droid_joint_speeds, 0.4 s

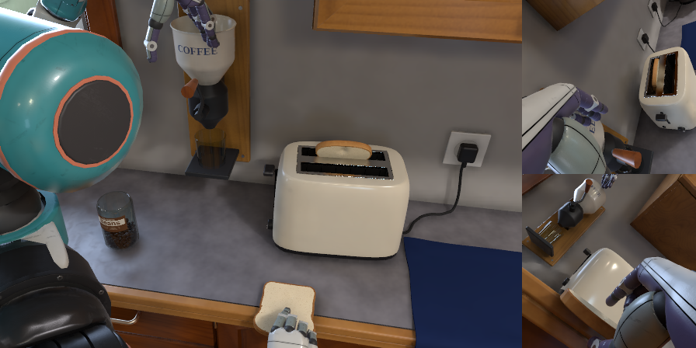R joints -12 42 -32 118 -165 -17 -170, 373 -48 10, 62 63 -47, 33 34 88, 22, tips 15 19 122, 15 76 123, 6 36 87, -8 32 78, -18 32 70. L joints 103 62 -44 123 92 -115 56, 372 254 424, 0 0 -100, -100 0 0, 93, tips 15 10 122, 21 -103 119, 4 -105 123, -13 -106 119, -28 -102 98. Torso joints 455. Camera 44 -431 690, 48 67 -57, 82 -57 1

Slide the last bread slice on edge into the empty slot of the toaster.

[0.00, 0.00, 0.00, 0.00, 0.00, 0.00, 0.00, 0.88, 0.000, 0.023, 0.000, -0.001, -0.020, 0.000, 0.000, 0.000, 0.000, 0.000, 0.000, 0.000, 0.000, 0.000, 0.000, 0.00, 0.00, 0.00, 0.00, 0.00, 0.00, 0.00, 0.00, 0.000, 0.000, 0.000, 0.000, 0.000, 0.000, 0.000, 0.000, 0.000, 0.000, 0.000, 0.000, 0.000, 0.000, 0.000, 0.000]
